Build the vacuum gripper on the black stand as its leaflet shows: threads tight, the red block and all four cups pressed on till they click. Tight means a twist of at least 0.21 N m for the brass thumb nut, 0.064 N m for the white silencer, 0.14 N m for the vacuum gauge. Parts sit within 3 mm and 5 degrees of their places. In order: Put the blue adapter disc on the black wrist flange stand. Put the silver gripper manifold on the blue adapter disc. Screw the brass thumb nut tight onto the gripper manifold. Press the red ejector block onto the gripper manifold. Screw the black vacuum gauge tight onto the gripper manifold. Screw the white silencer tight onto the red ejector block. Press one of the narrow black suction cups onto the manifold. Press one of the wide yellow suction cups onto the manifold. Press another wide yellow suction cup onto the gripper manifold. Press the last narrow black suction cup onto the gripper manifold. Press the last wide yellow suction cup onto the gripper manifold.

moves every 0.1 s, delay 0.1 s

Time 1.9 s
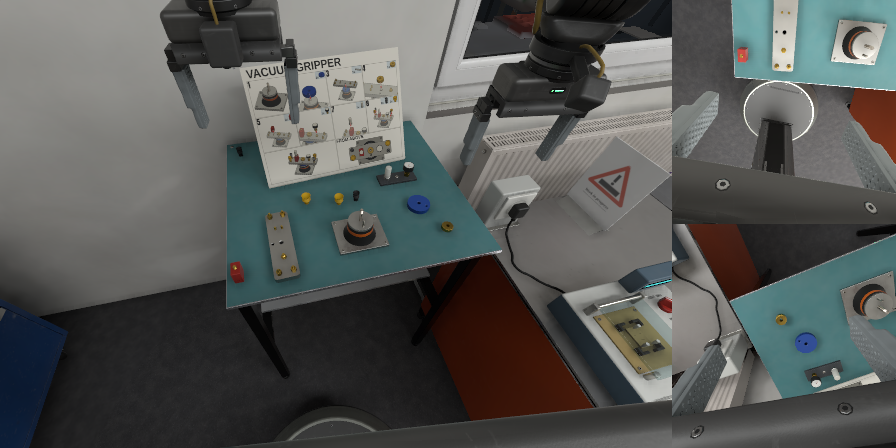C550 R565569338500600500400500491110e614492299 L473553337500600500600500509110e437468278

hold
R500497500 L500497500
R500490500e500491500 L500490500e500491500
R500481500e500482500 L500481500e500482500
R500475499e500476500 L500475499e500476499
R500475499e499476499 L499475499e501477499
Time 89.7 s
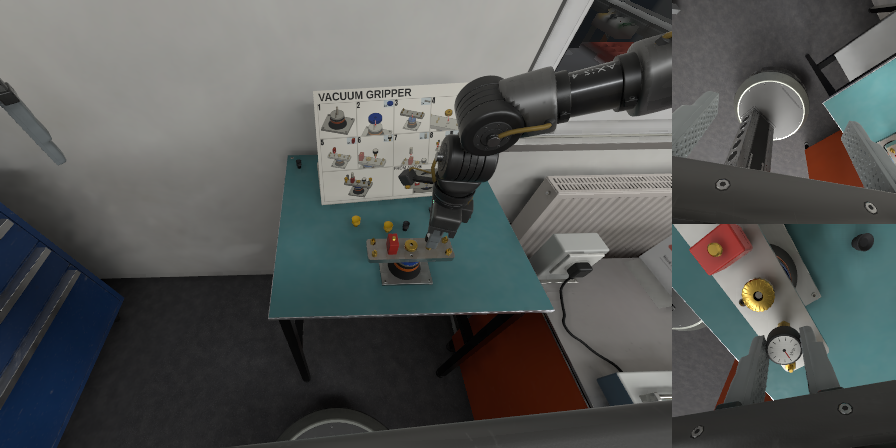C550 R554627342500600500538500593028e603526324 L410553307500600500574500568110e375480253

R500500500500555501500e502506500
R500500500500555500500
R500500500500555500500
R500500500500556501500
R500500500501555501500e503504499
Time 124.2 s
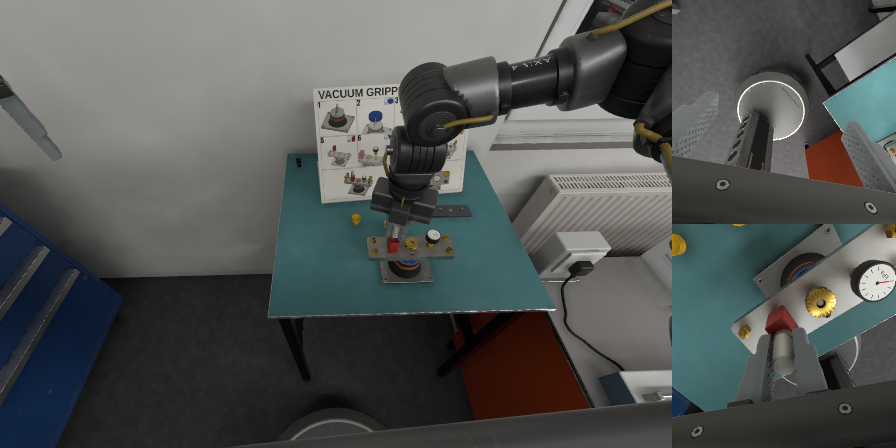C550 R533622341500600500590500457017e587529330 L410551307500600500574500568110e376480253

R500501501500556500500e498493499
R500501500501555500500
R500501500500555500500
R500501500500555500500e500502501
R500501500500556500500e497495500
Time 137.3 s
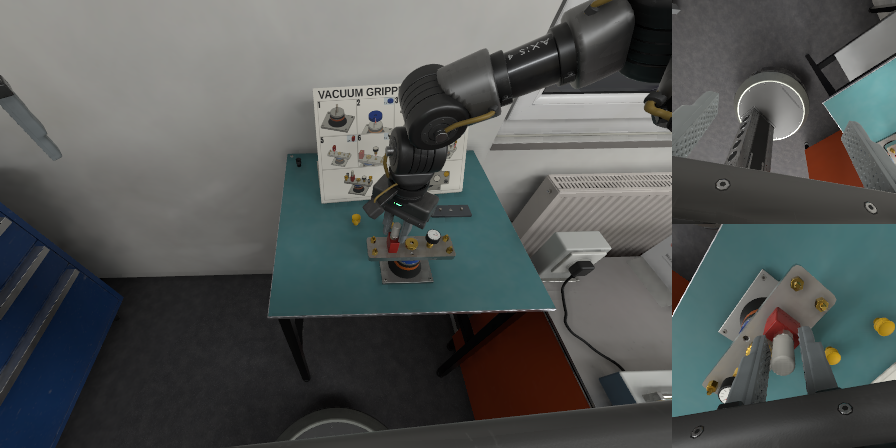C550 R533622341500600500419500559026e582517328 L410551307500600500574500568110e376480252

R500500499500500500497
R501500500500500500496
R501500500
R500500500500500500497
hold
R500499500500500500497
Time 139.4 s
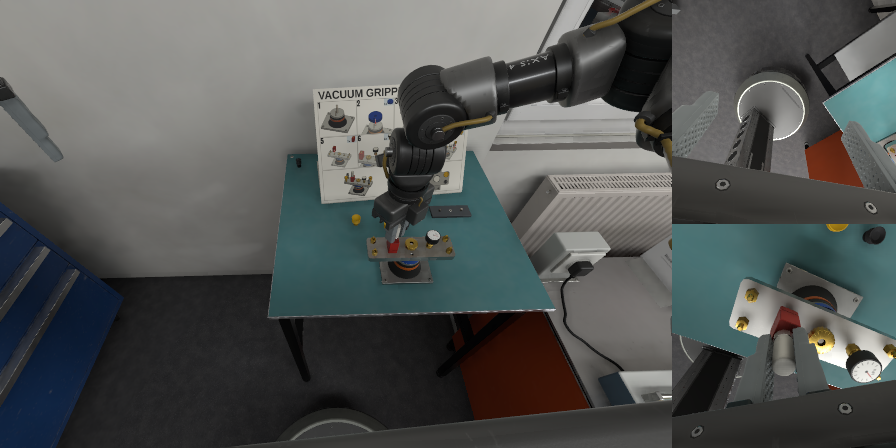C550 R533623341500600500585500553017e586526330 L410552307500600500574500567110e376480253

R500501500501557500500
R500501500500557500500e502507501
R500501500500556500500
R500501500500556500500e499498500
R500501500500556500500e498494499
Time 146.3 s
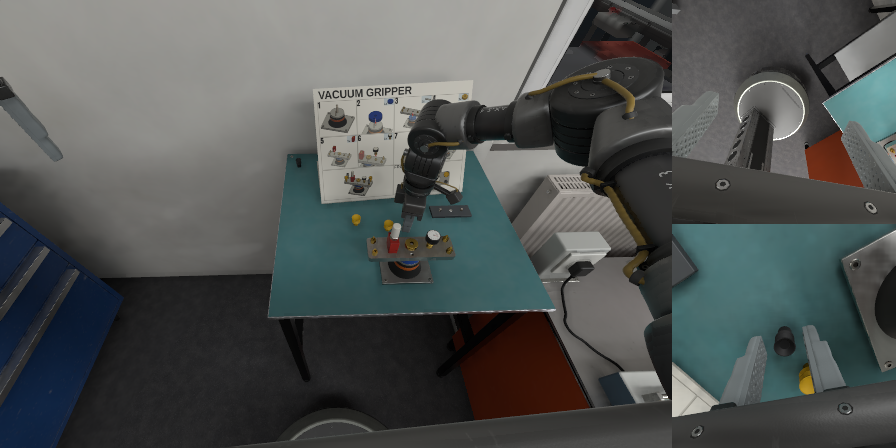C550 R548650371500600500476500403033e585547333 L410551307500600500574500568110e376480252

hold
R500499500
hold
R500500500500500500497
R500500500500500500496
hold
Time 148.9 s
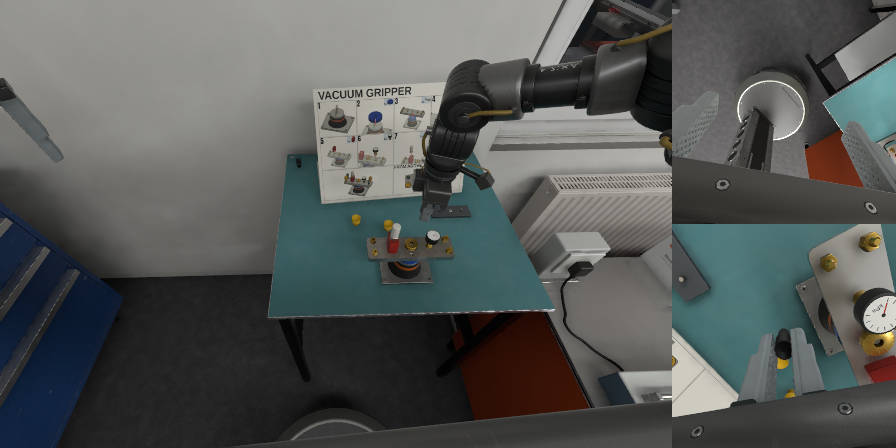C550 R554626359500600501480501402014e598531328 L410552307500600500574500568110e376480253

R518468462499497500500e530475479
R518483461499497500500
R518501463
R514515472499498500500
R508520485
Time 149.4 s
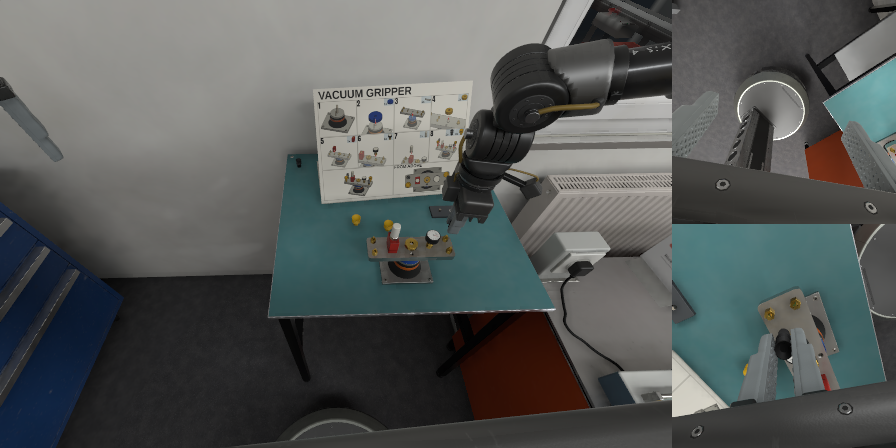C550 R563617341500600501485501401014e612522319 L410551307500600500574500568110e376480253

R503517495
R500510499
R499504499
hold
hold
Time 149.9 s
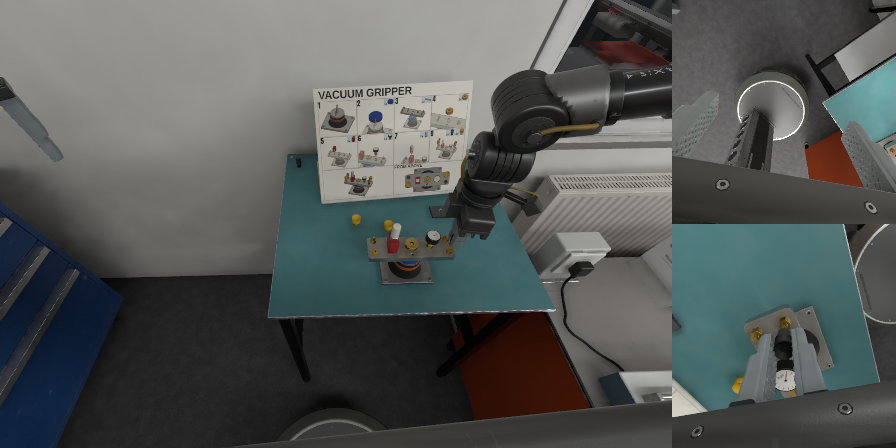C550 R564623338500600500486500401015e615527318 L410552307500600500574500568110e376480253

R501500500500500500496
R500500500500500500508
hold
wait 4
R500501500500500500508
R500503500
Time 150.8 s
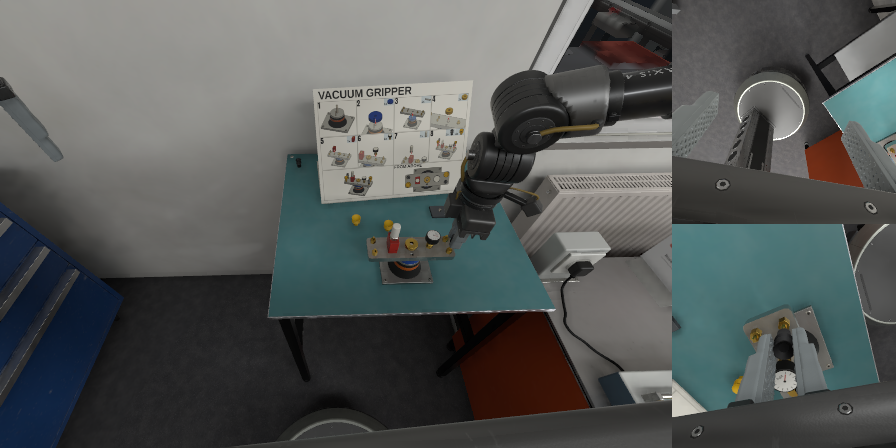C550 R564623338500600500486500401016e615527319 L410552307500600500574500568110e376480253

R500505500
R500506500
R500507500
R500507500
R500506500
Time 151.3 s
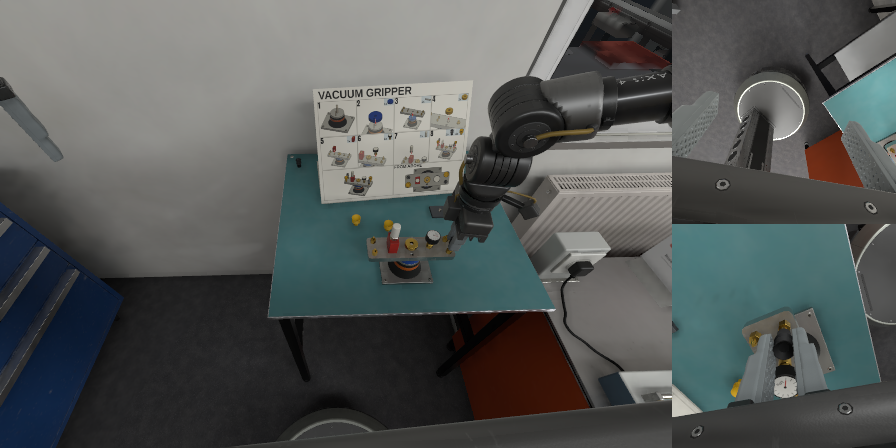C550 R564626338500600500486500401016e614529319 L410552307500600500574500568110e376480253

R500506500
R500505500
R500500500
hold
hold
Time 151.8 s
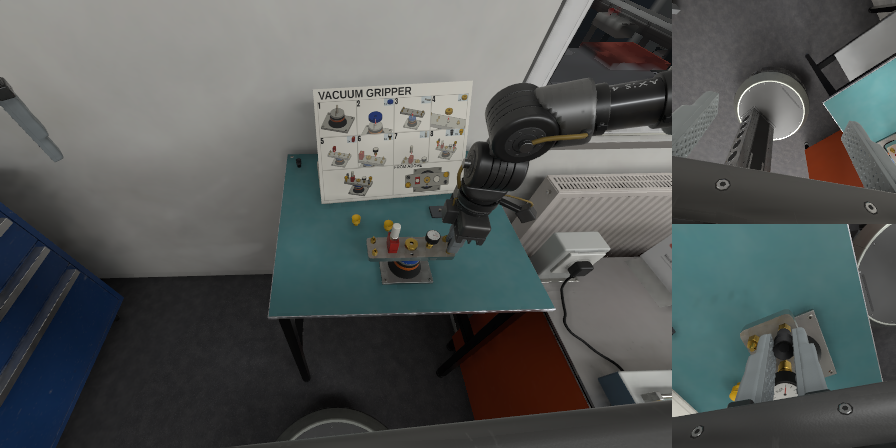C550 R564627338500600500486500401016e614530320 L410552307500600500574500568110e376480253

hold
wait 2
R500500500500500500490
hold
R500502500
R500505500
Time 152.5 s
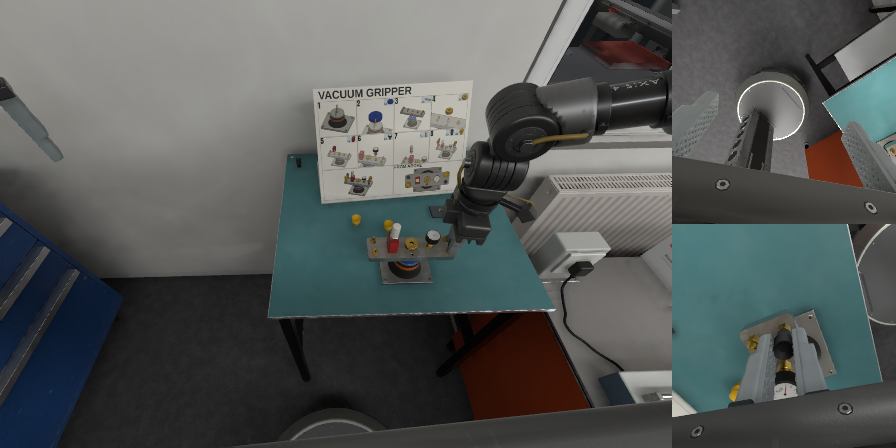C550 R564627338500600500486500401016e614530320 L410552307500600500574500568110e376480253

R500507500
R501508500
R501509500
R500509500
R500507500
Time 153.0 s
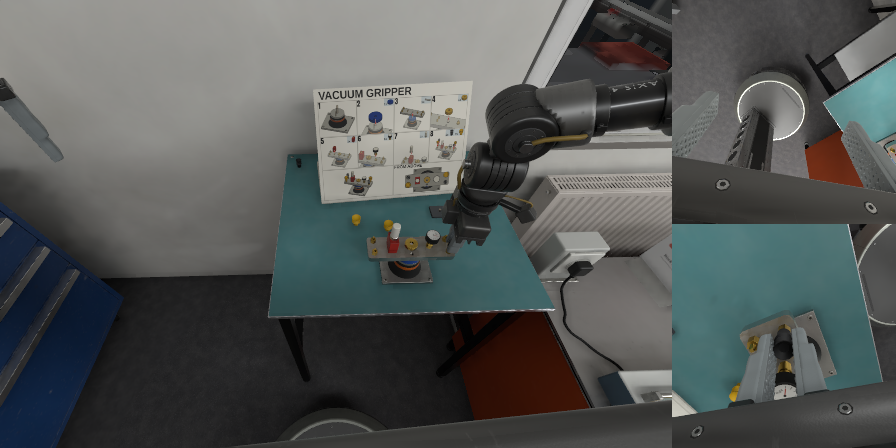C550 R564628339500600501486500401016e615531320 L410552307500600500574500567110e376480253

R500504500
R500501500
R500499500
R500498500
hold
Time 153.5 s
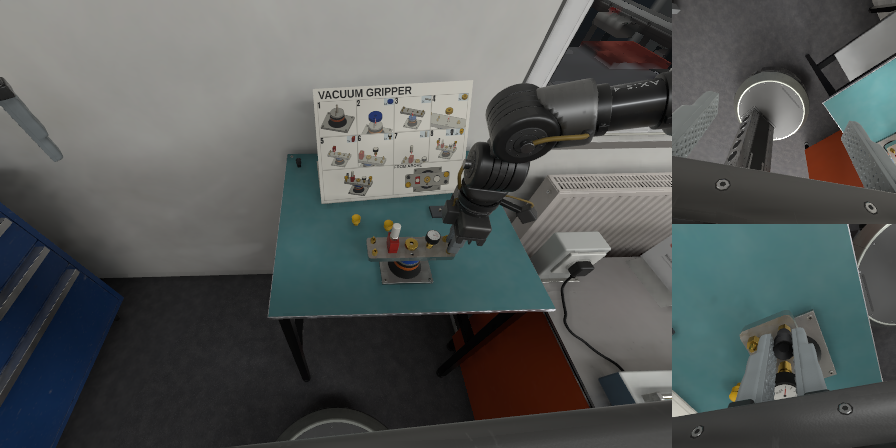C550 R564628338500600500486500401016e615530319 L410551307500600500574500568110e376480252

hold
R500500500
hold
hold
hold
R500500500500500500524
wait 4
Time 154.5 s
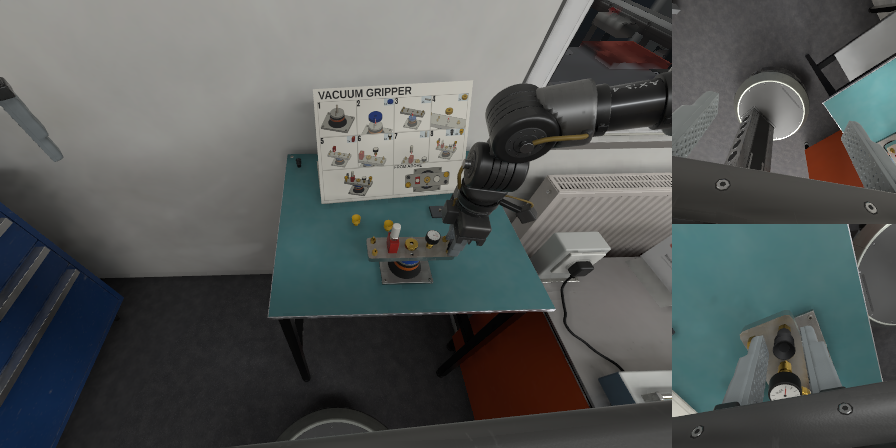C550 R564628338500600500486500401037e615530319 L410552307500600500574500568110e376480253

hold
R500495500
R500483500
R496473505
R487469514500499500500
R478475525
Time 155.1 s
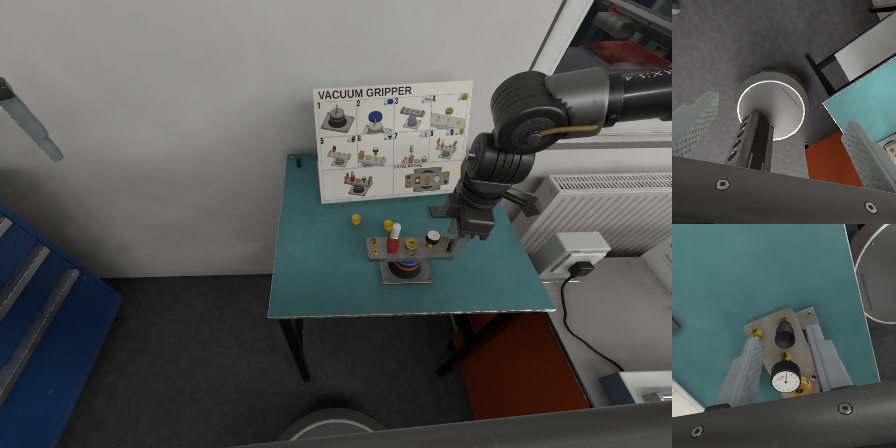C550 R563622339500600500486500401040e615527318 L410552307500600500574500568110e376480252

R471489533500498499500
R468504538500497499500e458501520
R468518537500496500500e456510521
R471526535500496500500
R474532531500497500500
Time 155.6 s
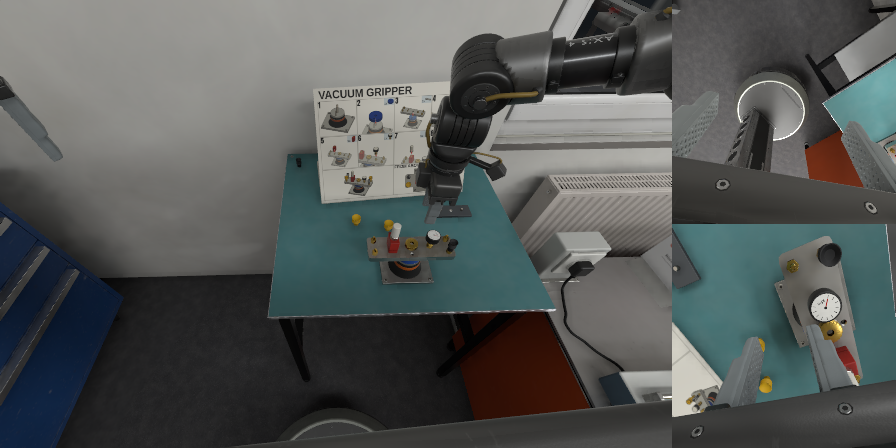C550 R548620356500600500490500400040e594526328 L410551307500600500574500568110e376480252

R477535528501497500500
R478537526501497501500
R482534522
R488529514501499500500
R495521507
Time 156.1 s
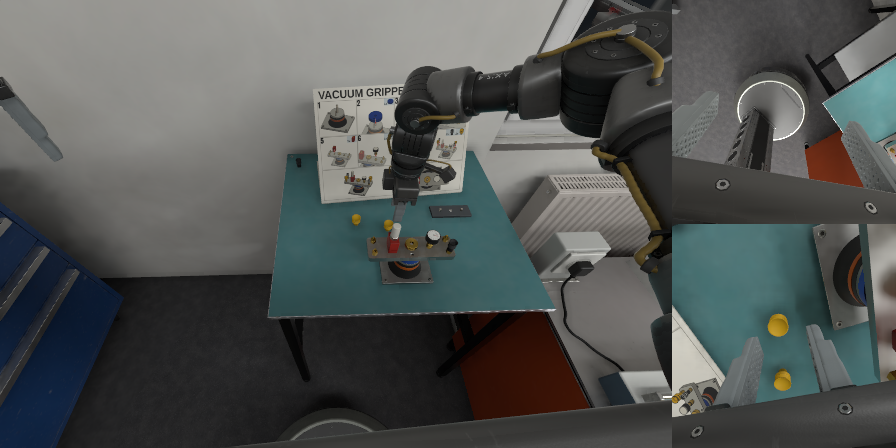C550 R538635368500600499495499400040e580538333 L410551307500600500574500568110e376480252

R499511502
hold
R500500500
hold
R500501500500500500497
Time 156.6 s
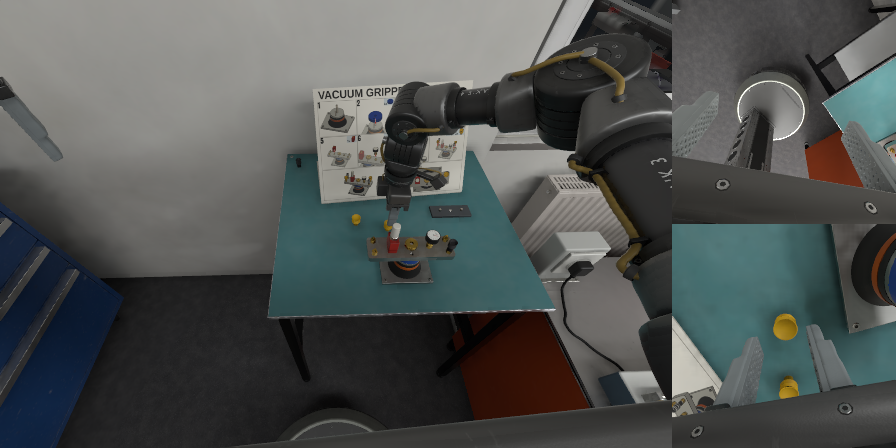C550 R536641370500600500495500400040e577542334 L410551307500600500574500568110e376480253

R500509500500500500497
R500520499
R500525499
R500523499e495512502
R500514500e496506501
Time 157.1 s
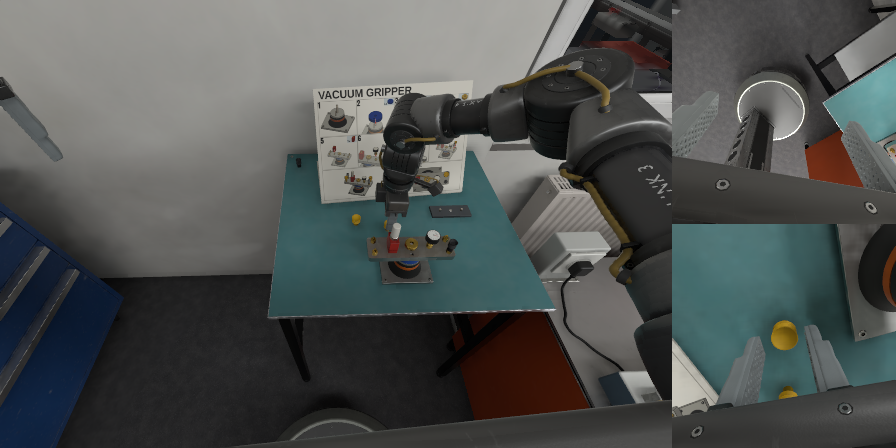C550 R536647370500600500495500400037e576547334 L410551307500600500574500568110e376480253

hold
hold
hold
hold
R500500500500500500497
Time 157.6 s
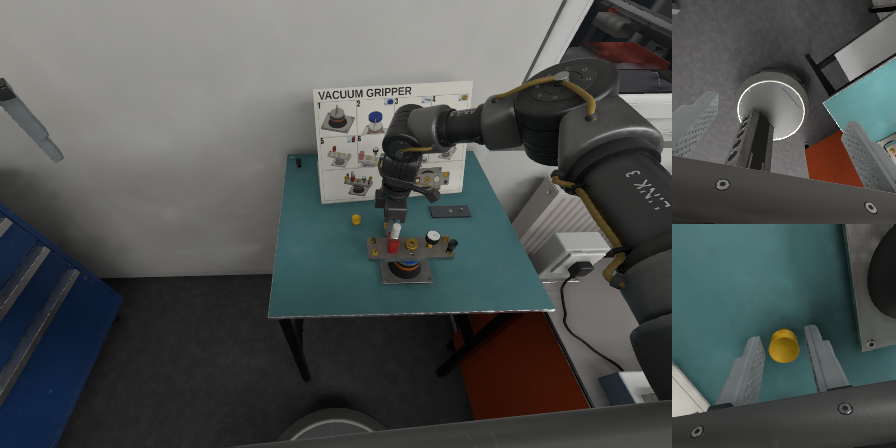C550 R536651370500600500495500400037e575548335 L410552307500600500574500568110e376480253

R500500500500500500496
hold
R500500500500500500497
hold
R500500500500500500497
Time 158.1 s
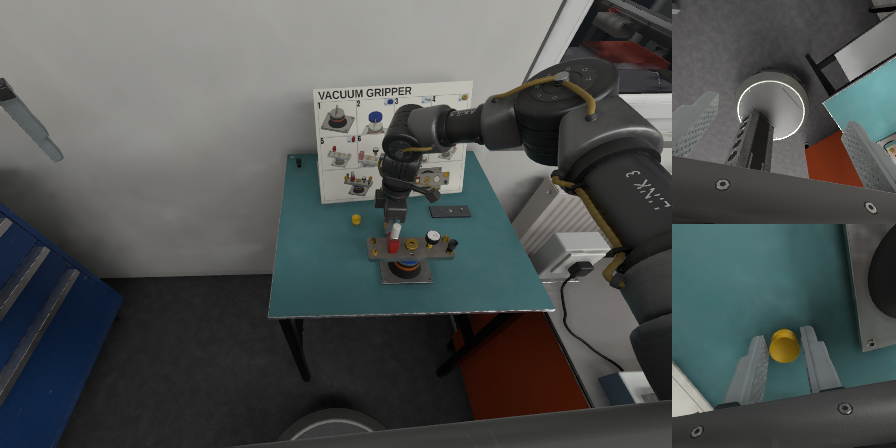C550 R536651370500600500495500400030e575548335 L410552307500600500574500568110e376480253

hold
R500500500500500500497
hold
R500500500500500500497
hold
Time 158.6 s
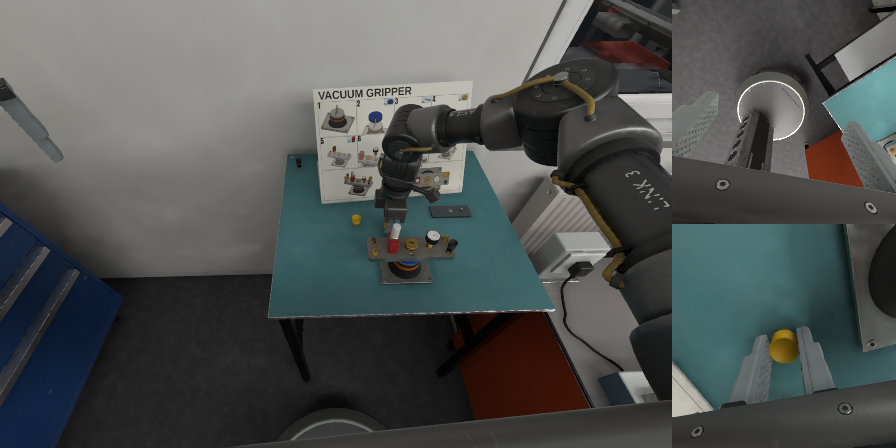C550 R536651370500600500495500400023e575548334 L410552307500600500574500568110e376480253

hold
R501495499500500500497
R501482499
R504467497500497500500
R511457490500489500500
R519452483500480500497
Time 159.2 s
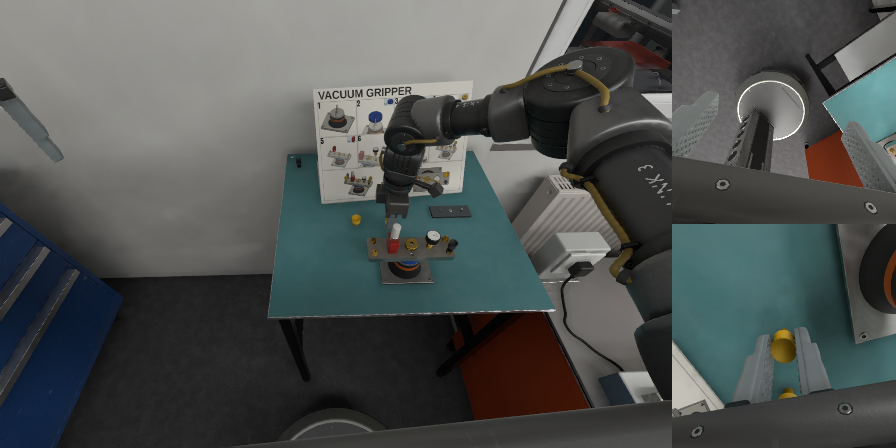C551 R537642369500600500498500400020e579540333 L410552307500600500574500568110e376480252

R526452477500473500496
R529455475499468500508e535457483
R531458473499466500500
R532459472499466500508
R535463469499466499500
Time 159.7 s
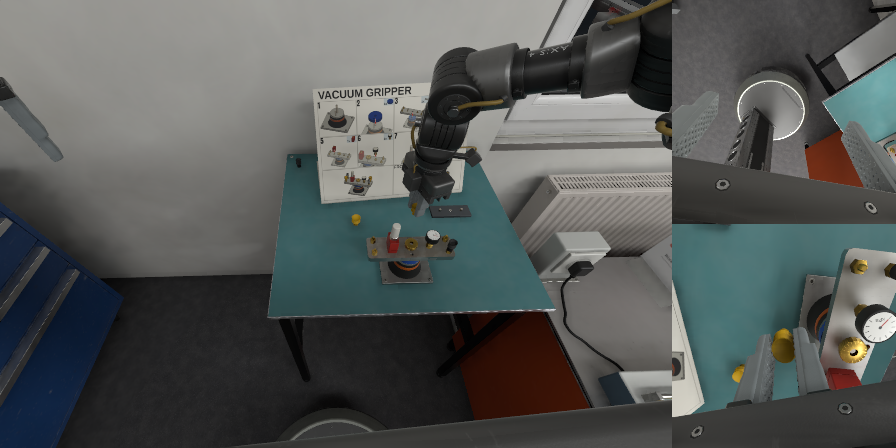C550 R550619358500600501547501412018e598520324 L410551307500600500574500568110e376480253

R533477470499467499500e538487478
R526504477499468500500
R518526485499472500500
R509532494499482500500
R502525499500491500500
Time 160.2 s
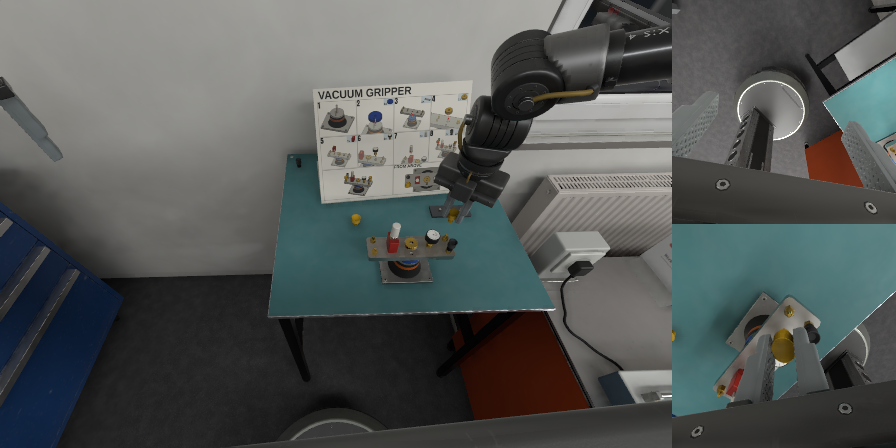C550 R563618346500600500585500447018e610521319 L410551307500600500574500568110e376480253

R499514500
R499506499501499500500
R500501499500499500508
R501500500500500500508
R501500501500500500508
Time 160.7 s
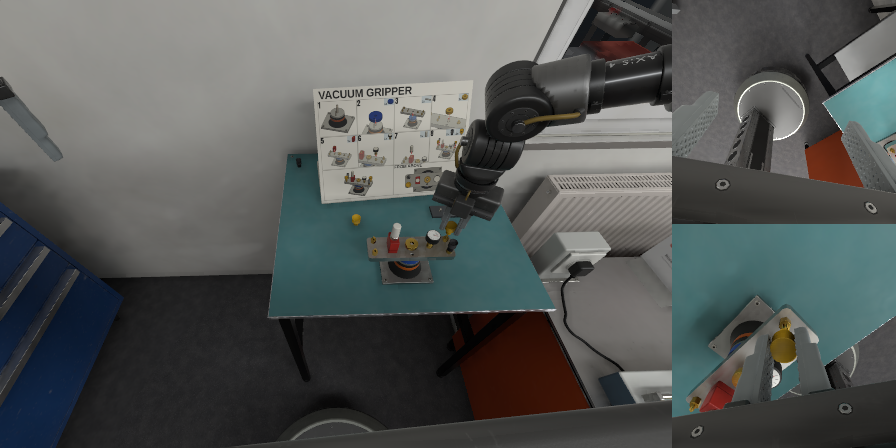C550 R563623346500600500588500452020e610524320 L410551307500600500574500568110e376480253

hold
R500500500500500500508
hold
hold
R500500500500500500508
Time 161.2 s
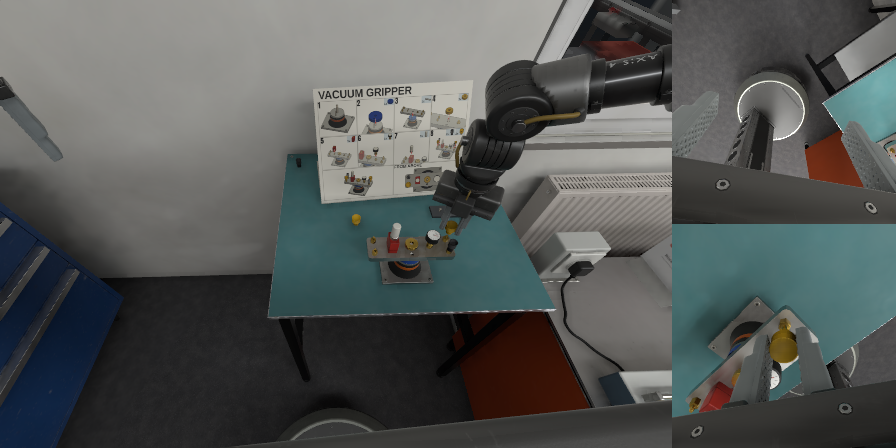C550 R564623346500600500587500451022e610524320 L410551307500600500574500568110e376480253

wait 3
R500503499500500501500
R499505499501500502500
R500506499
R500506500
R500506500
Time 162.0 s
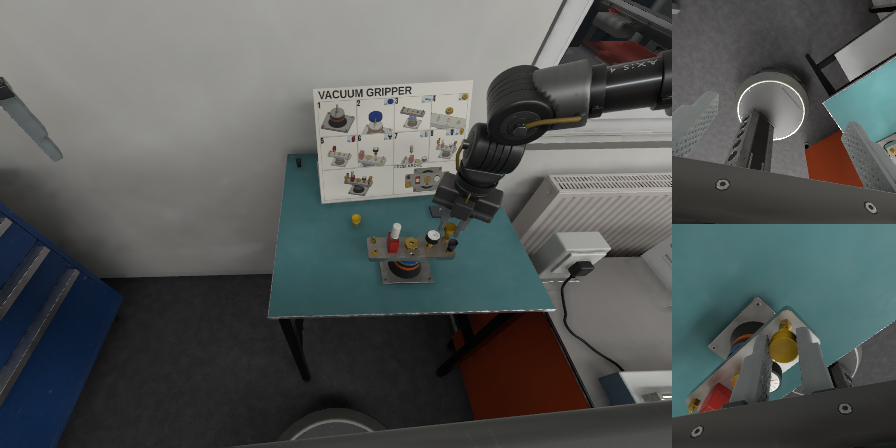C550 R563625346498600501587502451022e611525320 L410551307500600500574500568110e376480253

R500506500
R500506500
R500506500
R500504500
R500500500
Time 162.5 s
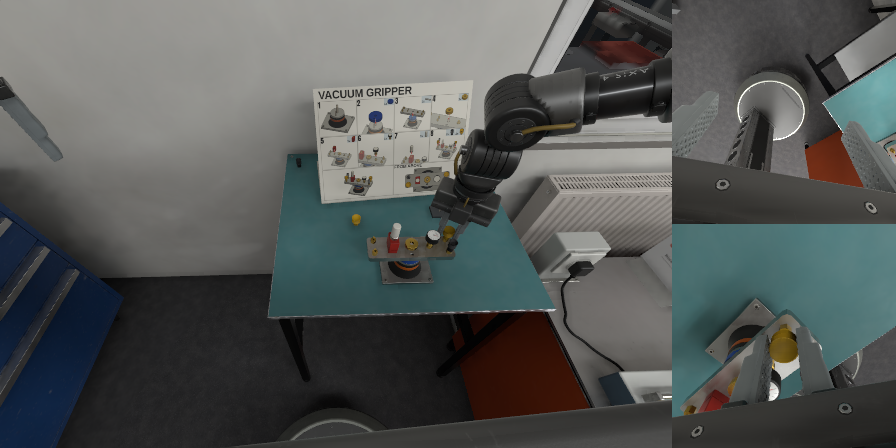C550 R563628346498600501587502452022e611527321 L410551307500600500574500568110e376480253

hold
hold
hold
hold
hold
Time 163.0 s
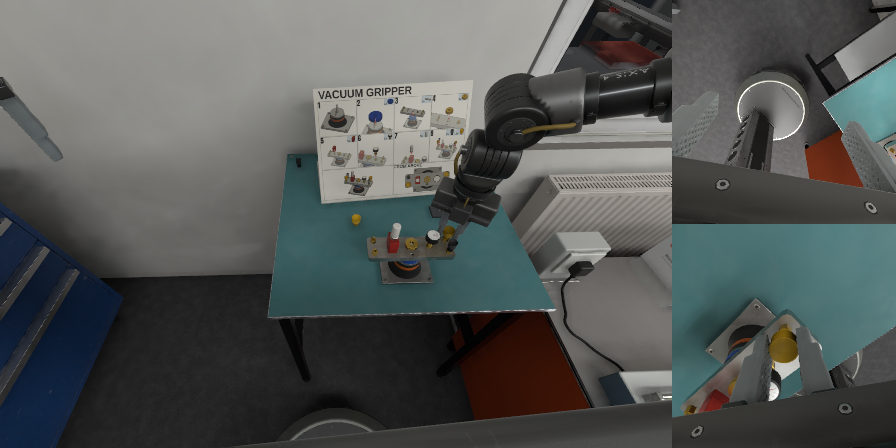C550 R563627346498600501587502452022e611527321 L410551307500600500574500568110e376480253

R500500500500500500490
hold
R500502500
R500505500
R500507500
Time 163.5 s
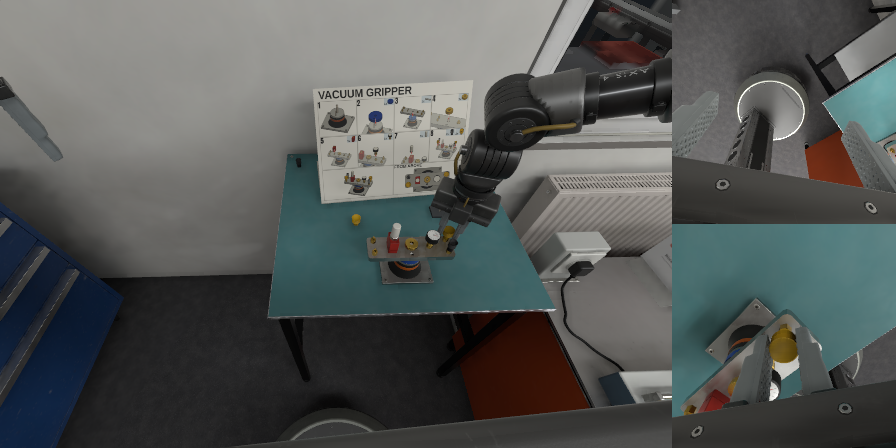C550 R563628346498600501587502452022e611527321 L410551307500600500574500568110e376480253

R500508500
R500509500
R500509500
R500507500
R500504500
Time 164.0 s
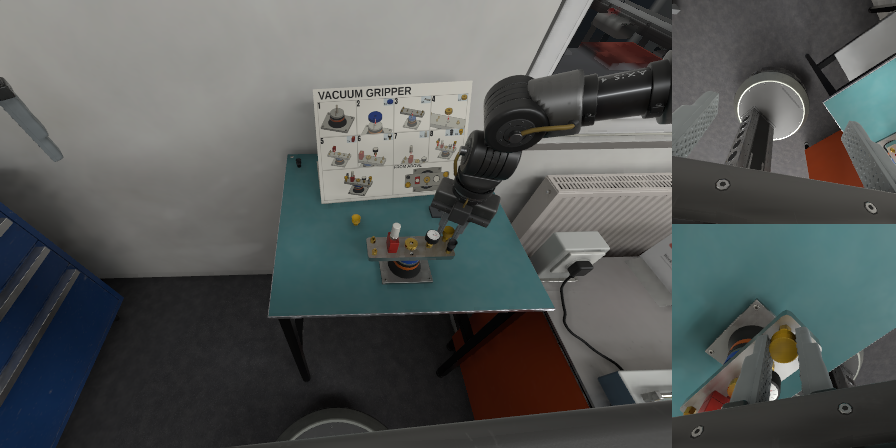C550 R564628347498600502587502451022e611528321 L410551307500600500574500567110e376480253

R500501500
R500499500
R500498500
hold
hold
R500500500
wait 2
